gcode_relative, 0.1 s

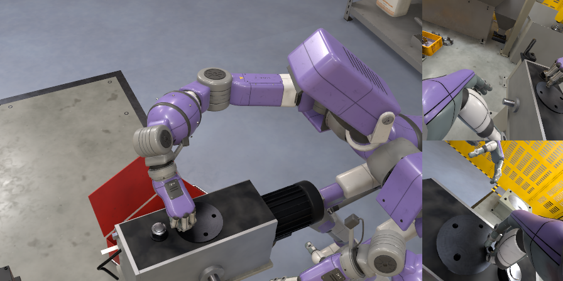R 657 -48 642, 0 0 -100, -11 99 0, 0, tips 12 38 124, 26 59 126, 5 46 121, -10 43 55. L 489 177 676, 7 -74 -67, -91 -33 27, 96, tips 15 12 123, 21 -106 124, 4 -106 125, -13 -107 122. Camera 959 648 1690, -33 -62 -71, -90 43 4

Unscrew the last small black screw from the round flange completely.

T1 G91 G1 X0.2 Y-0.7 Z-0.1 A-0.4 B0.1 C-0.6 S0.0
T1 M100 (thumb) 0.0 -8.0 3.0
T1 M100 (index) 2.0 6.0 3.0
T1 M100 (middle) 0.0 0.0 -1.0
T2 G91 G1 X0.0 Y-0.1 Z0.0
